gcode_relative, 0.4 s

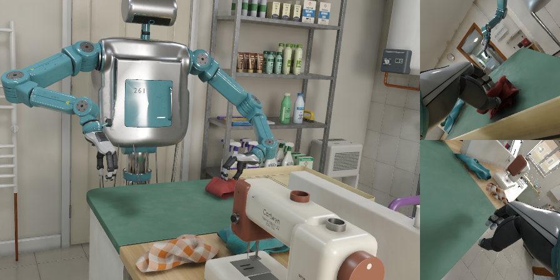R 465 -251 982, 0 0 -100, 96 29 0, 36, tips 15 22 124, 21 72 126, 4 72 126. L 396 240 911, 13 -54 -84, -20 81 -55, 30, tips 15 -24 124, 21 -69 125, 4 -69 125. Base. Camera 1821 -576 1417, -87 44 -21, 44 90 7

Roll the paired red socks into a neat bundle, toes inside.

T1 G91 G1 X0.0 Y0.0 Z0.0 A0.0 B0.0 C0.0 S35.4
T2 G91 G1 X-1.5 Y10.7 Z12.2 A2.1 B0.5 C0.0 S30.4
